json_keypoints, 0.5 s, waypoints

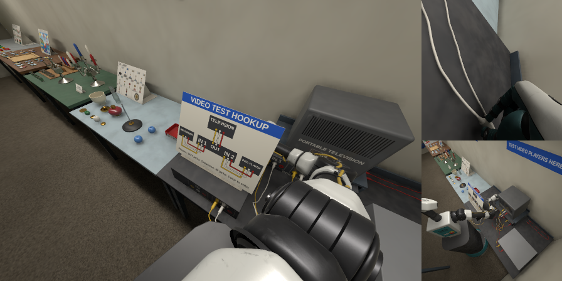R 397 -661 29, 2 -37 -93, 100 -4 4, 2, tips 14 33 125, 16 55 126, 7 45 66, -10 42 58, -21 41 53. Base. Head -38 45. Camera 66 -57 669, 54 -43 -73, -62 -79 1
{"arm": {"points": [393.9, -616.0, 140.0, 385.8, -660.2, 28.3, 407.7, -661.1, 29.2], "thumb": [14.4, 32.9, 124.6], "index": [16.1, 55.0, 125.9], "middle": [6.6, 44.7, 65.9], "ring": [-10.3, 42.3, 58.4], "little": [-21.3, 40.8, 53.1]}, "base": [0.0, 0.0, 0.000], "head": [-0.667, 0.790]}

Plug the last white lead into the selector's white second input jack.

{"arm": {"points": [399.9, -613.4, 140.1, 402.5, -659.5, 28.9, 422.1, -655.5, 29.5], "thumb": [15.7, 40.0, 122.6], "index": [17.2, 47.9, 123.3], "middle": [6.6, 44.7, 65.5], "ring": [-10.5, 42.4, 58.3], "little": [-21.2, 41.1, 52.6]}, "base": [0.0, 0.0, 0.001]}
